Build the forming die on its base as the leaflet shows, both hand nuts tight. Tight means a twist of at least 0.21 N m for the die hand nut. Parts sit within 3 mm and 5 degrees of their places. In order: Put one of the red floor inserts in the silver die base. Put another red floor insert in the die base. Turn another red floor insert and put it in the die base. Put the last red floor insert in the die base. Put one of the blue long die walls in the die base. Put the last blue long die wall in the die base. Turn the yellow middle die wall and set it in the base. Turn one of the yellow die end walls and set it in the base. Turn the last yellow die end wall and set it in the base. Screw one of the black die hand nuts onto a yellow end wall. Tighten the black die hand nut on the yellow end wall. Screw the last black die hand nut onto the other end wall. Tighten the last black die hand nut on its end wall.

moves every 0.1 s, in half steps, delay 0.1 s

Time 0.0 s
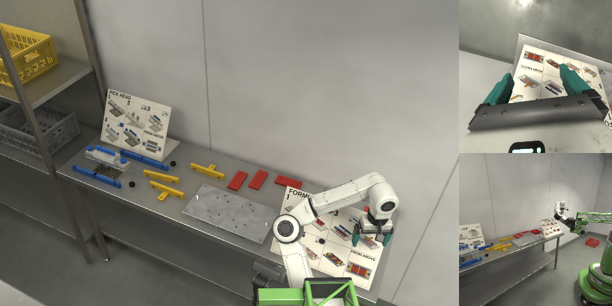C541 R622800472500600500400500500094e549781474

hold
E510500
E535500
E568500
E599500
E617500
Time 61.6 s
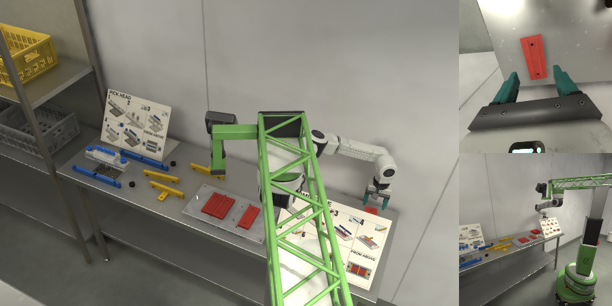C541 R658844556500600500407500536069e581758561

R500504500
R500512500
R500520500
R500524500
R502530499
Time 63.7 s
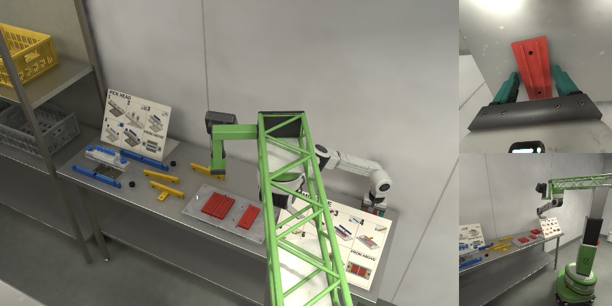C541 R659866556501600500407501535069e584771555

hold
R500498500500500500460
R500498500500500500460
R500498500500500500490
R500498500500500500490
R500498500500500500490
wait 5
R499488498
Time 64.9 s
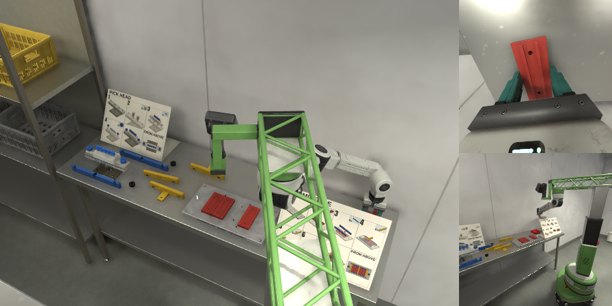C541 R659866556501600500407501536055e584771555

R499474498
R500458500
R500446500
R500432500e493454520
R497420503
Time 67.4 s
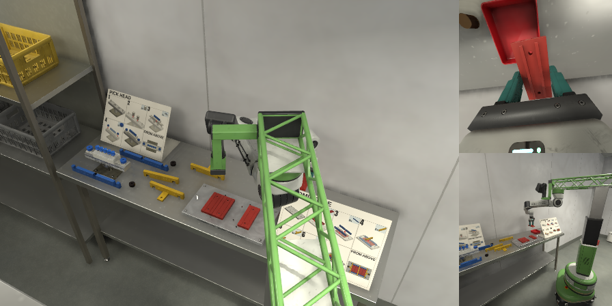C541 R582838593501600500409501541055e512747570

R413498539e442494478
R413498539500502500500e446498477
R412500536e448500474
R411500530500502500500e447498473
R408502518e447496471
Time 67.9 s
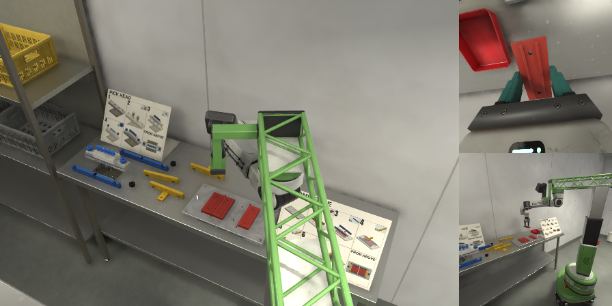C541 R559838603501600500410501544055e496747564

R408504504500502500500e441496464
R407504485e437492459
R411506470501502502500
R420508455e431508442
R427510443e430528431
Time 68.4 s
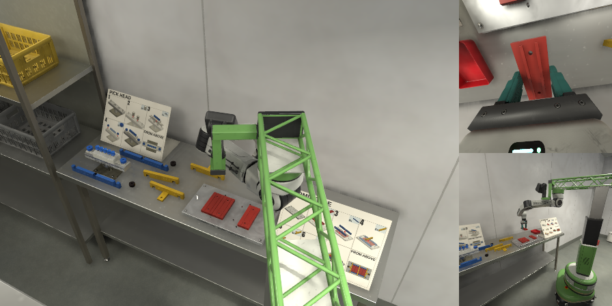C541 R535840601500600500411500545055e481745554

R437512432e429542419
R443512426e439524425
R449512423
R450510420
R452512420e452512420
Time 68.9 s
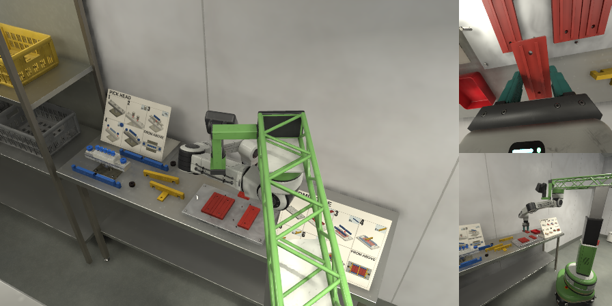C541 R519844582500600500411500545055e463751535

R451512422e456524410
R454516427e464518418
R463522437e473508435
R477534459e488514462
R489542480e497522482
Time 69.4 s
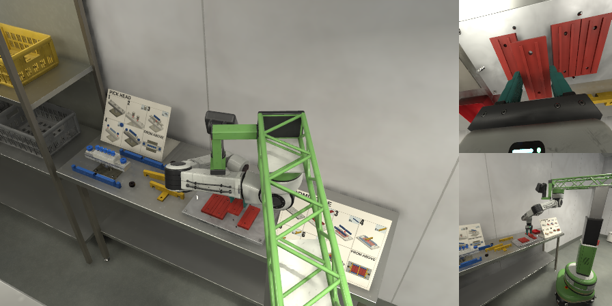C541 R508849564500600500411500545055e453755514

R497538495e504520499
R499530498
R501514502
hold
hold
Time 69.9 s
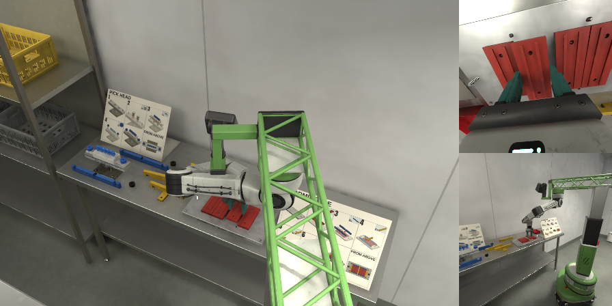C541 R507857563500600500411500545055e453760513

hold
R500500500
R500504500
R501506498499502498500
R501508498
R500508500
R500508500
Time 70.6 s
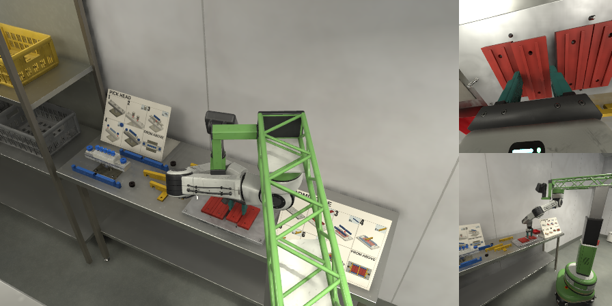C541 R507858563501600500411501546055e454761512

R502506499
hold
R500502500
hold
hold
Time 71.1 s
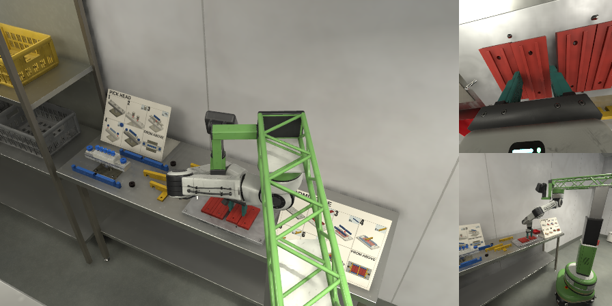C541 R507860563501600499411501546055e454762513

R501502502502500501515
R501502502502500501505
hold
hold
R502504499
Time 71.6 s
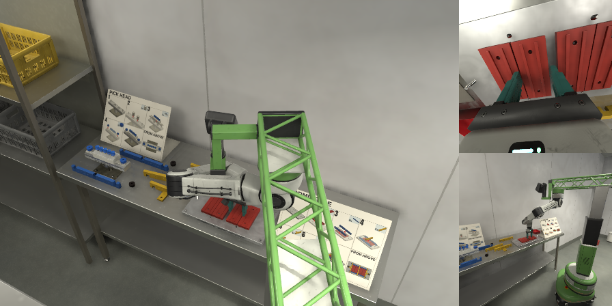C541 R507860563501600500411501546063e454762512

hold
R500504500500500500500
hold
hold
R500492500
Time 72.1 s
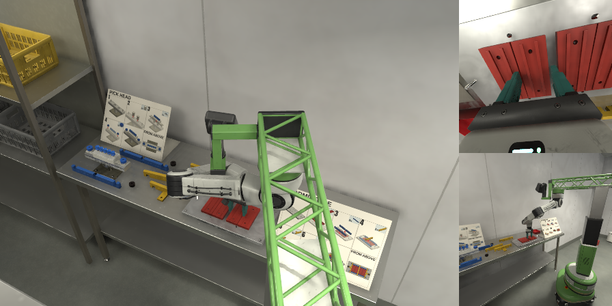C541 R507860563501600499411502546060e454762513

R499478498
R499460498
R500448500
R501436504501506502500
R500430506501514502500e491462496
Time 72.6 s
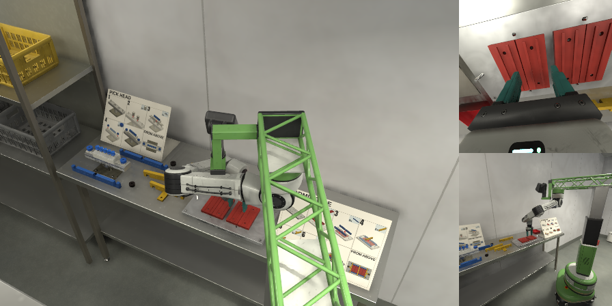C541 R507851563501600500411501546060e453758512

R501446510500524500500e494482493
R500468515500530500500e497496497
R500482516500534500500e502510501
R502486516500536500500e502512501
R502488514500536500500e503506505
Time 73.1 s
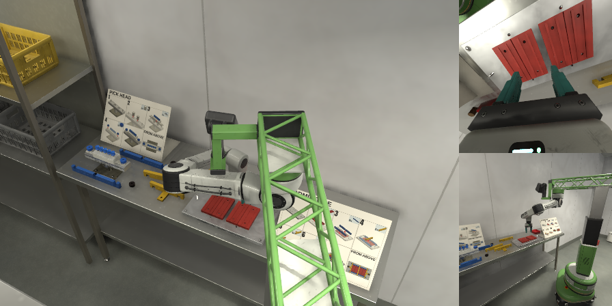C541 R507840566500600500426500567060e452753511

R500488515500536500500e503492512
R498488515500534500500
R498488517500534500500
R500488516500534500500e504502509
R502488514500536500500e502516499
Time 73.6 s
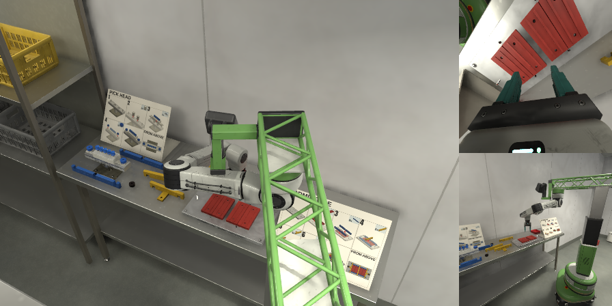C541 R507837570501600500451500587060e452752514

R499490513500534500500
R500490515500534500500
R500488516500536500500
R500488515500536500500
R500488515500534500500e504504507
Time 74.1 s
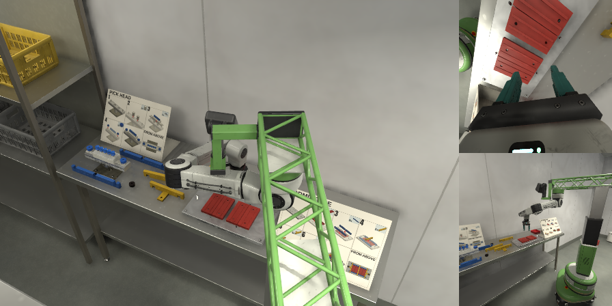C541 R507834574501600499482501598060e453753516

R500488515500534500500e505516503
R500488516500534500500e503508505
R500488516500534500500
R502488516502534499500
R500488515502534499500
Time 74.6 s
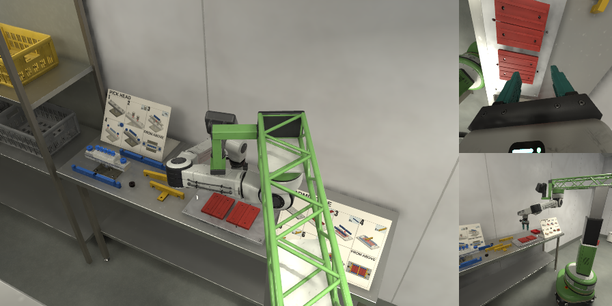C541 R507831579501600499513501599060e454753518

R499488513500534500500
R501490512500530500500
R501492512500526500500e504504507
R501492510500522500500e504520501
R500494508500516500500e504520501
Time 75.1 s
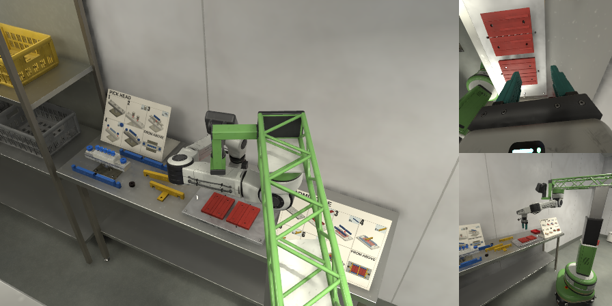C541 R507829582501600499540500592060e455752520

R499496504500510500500
R501498502500506500500
hold
hold
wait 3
B502504500
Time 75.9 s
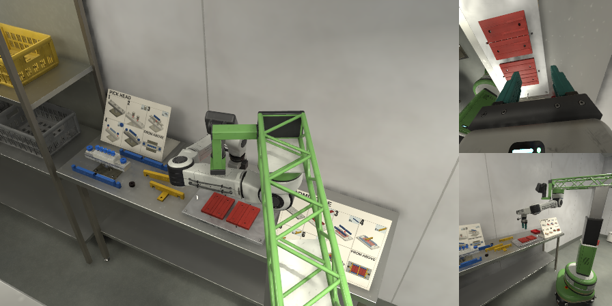C541 R507828583501600499546500589060e455754520

B506510500
B509517500
B513524500
B516530500
B519536500
